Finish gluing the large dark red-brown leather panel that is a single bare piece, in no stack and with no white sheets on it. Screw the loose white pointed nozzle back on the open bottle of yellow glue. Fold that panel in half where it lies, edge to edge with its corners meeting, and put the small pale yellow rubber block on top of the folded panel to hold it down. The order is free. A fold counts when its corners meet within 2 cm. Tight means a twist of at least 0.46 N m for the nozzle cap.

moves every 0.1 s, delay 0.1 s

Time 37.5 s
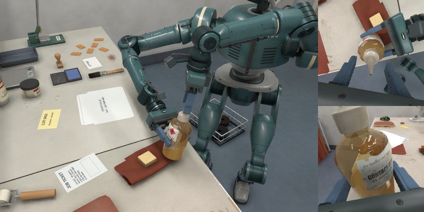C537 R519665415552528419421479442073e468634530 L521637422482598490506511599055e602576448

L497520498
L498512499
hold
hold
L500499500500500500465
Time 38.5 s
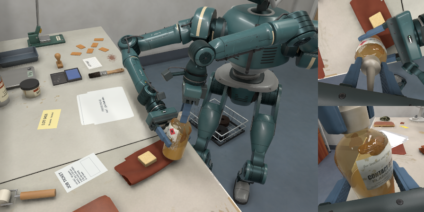C537 R519665415552528419421479442073e468634530 L519644421482598490506511599035e601579448

hold
hold
L500500500500500500516
hold
hold
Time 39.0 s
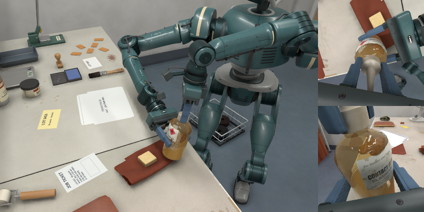C537 R519665415552528419421479442073e468634530 L519644421482598490506511599044e601579447

hold
hold
hold
L500500500500500500470
hold
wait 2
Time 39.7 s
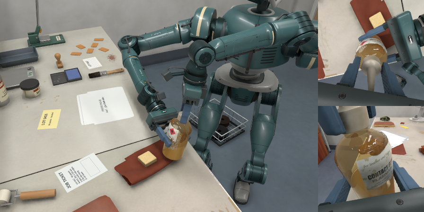C537 R519665415552528419421479442073e468634530 L519644421482598490506511599035e601579448

hold
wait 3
L500500500499500500516
hold
hold
hold
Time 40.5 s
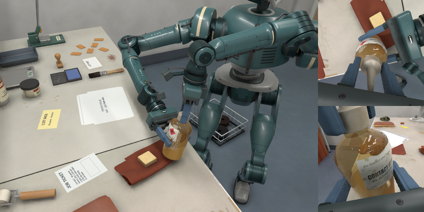C537 R519665415552528419421479442073e468634530 L519644421482598489506512599049e601579448

hold
hold
L500500500500500500470
hold
hold
hold
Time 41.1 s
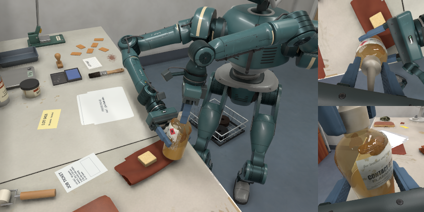C537 R519665415552528419421479442073e468634530 L519644421482598489506512599035e601579448

hold
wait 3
L500499500500500500516
hold
hold
hold
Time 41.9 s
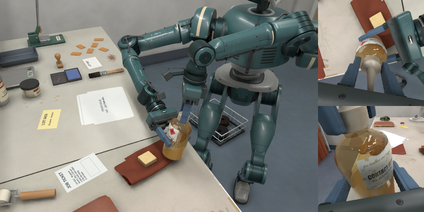C537 R519665415552528419421479442073e468634530 L519644421482598489506512599049e601579448

hold
hold
L500500500500500500470
hold
hold
hold
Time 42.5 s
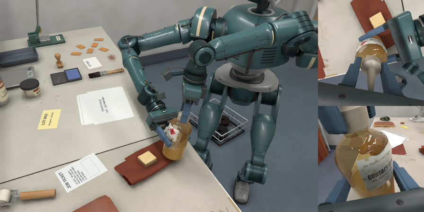C537 R519665415552528419421479442073e468634530 L519644421482598490506512599035e601579448

hold
hold
hold
hold
L500500500500500500516
hold
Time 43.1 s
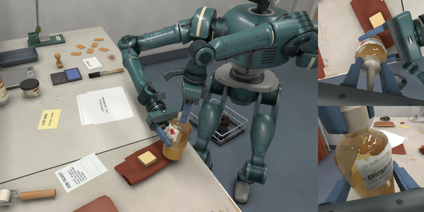C537 R519665415552528419421479442073e468634530 L519644421482598490506512599034e601579448

hold
hold
L500500500500500500470
hold
hold
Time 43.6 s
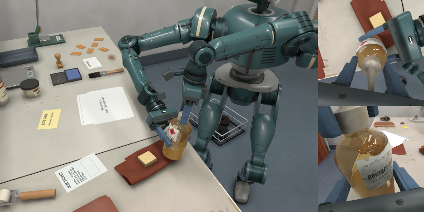C537 R519665415552528419421479442073e468634530 L519644421482598490506512599044e601579448

hold
L501500500
hold
hold
hold
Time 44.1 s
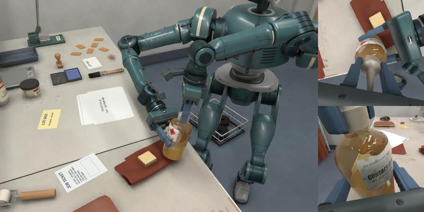C537 R520665415552528419421479442073e468634530 L519644421482598490506511599034e601579447

L500500500500500500516
hold
hold
hold
hold
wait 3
